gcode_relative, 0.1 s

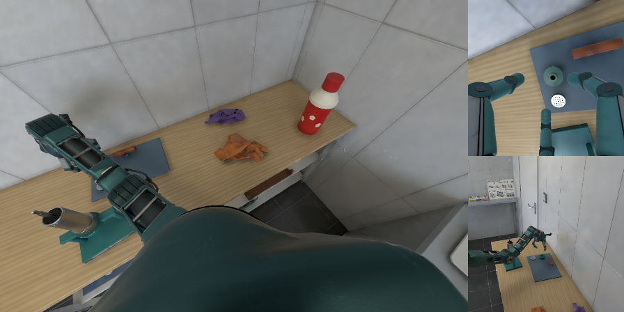R 597 427 134, 20 17 -97, -58 -77 -25, 77, tips 0 -47 152, 40 23 152, -41 23 152. Base. Camera 97 -22 638, 52 -18 -84, -32 -95 0

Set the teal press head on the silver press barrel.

G91 G1 X-0.2 Y-0.8 Z-8.8 A0.0 B0.0 C0.0 S77.2
